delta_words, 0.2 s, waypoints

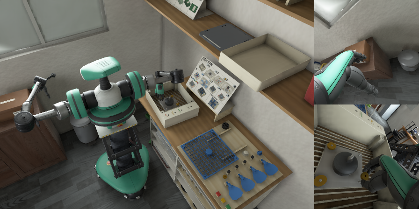R 31 1433 1364, -1 100 0, 1 0 -100, 19, tips 14 28 124, 23 63 125, 6 62 126, -10 43 56, -22 42 51. L -849 1175 1172, 0 100 0, 78 0 -63, 96, tips 15 12 123, 21 -106 124, 4 -106 125, -13 -107 122, -28 -104 102. Base. Camera 2271, 0 74 67, 100 1 0

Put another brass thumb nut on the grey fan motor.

R left 1 down 7 near 1 tipaway 0 close 15t501512497i499493498m500493497r500500500l500500500 L right 0
